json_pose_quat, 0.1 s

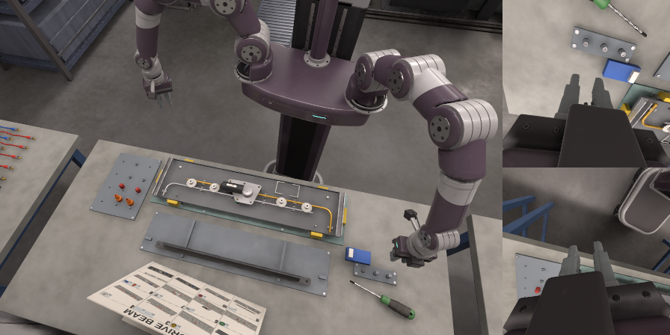R 168 -525 163, 0 0 -100, -59 81 1, 24. L 436 427 117, -1 0 -100, 20 -98 0, 22. Base. Camera 778 102 1015, -46 -20 -87, -36 93 -2
{"right": {"position": [0.168, -0.525, 0.163], "rotation": [0.002, 0.309, -0.951, -0.003], "gripper": 0.024}, "left": {"position": [0.436, 0.427, 0.117], "rotation": [0.001, 0.995, 0.101, -0.004], "gripper": 0.022}, "base": [0.000, 0.000, 0.000]}

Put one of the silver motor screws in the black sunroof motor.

{"right": {"position": [0.168, -0.524, 0.164]}, "left": {"position": [0.436, 0.428, 0.116]}, "base": [0.002, 0.038, -0.052]}
